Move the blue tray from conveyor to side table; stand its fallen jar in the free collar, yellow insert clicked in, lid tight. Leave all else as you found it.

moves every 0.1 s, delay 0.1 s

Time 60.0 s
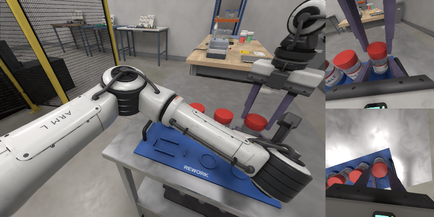C537 R572570325501600499566499425057e601512257 L572585327541549577588500453057e479534310

R502502498499555499500
R502502498500556499500
R502502498500556498500e496491497 L500501500499500499500
R502502498500555499500
R502502499500555499500
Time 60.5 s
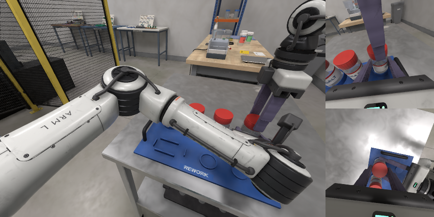C537 R572571324500600498458499409057e600508256 L572585326541548577588501452057e480534310

R502502499500555498500e495490498
R502502499500556498500
R502502499500556498500
R502501499500555498500
R502501499499555497500e491488498
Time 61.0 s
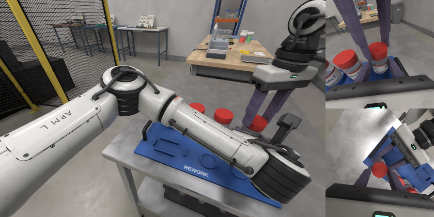C537 R571571324498600498400498492057e598504255 L572585326542548577588500452057e479534310

R502501499499555497500
R501501499499555497500
R501502499499555497500
R501502499499555498500e494495501
R501502499499555498500e497500502
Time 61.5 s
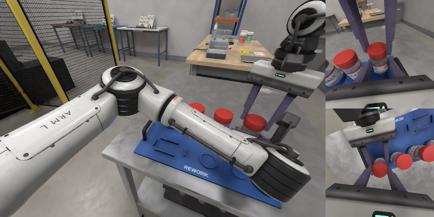C537 R570571325499600500443499582057e594499254 L572585326542549576588499453057e479535310

R501502499499555499500e498501503
R501501500499555499500e497500503
R501501500499554499500e498500503
R501501500499548499500
R501501499499539499514
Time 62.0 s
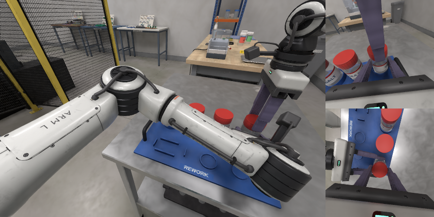C537 R571571326500600500544500590057e594499254 L572585326541549576588500453057e479535310

R501501499500522499511
R501501500500507500500
hold
R500500500500497500500
R500499500500484500500
